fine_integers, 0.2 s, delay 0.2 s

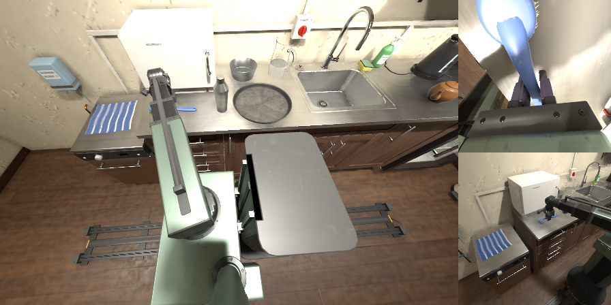R 222 -543 969, 0 0 -100, -3 -100 0, 19. Base. Camera -49 102 1548, -3 -52 -85, -100 7 0
22163,-54289,96949,-31391,456,-57,1907,0,0,0

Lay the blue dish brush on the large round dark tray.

22164,-54288,98849,-31402,485,-38,15,26,0,0
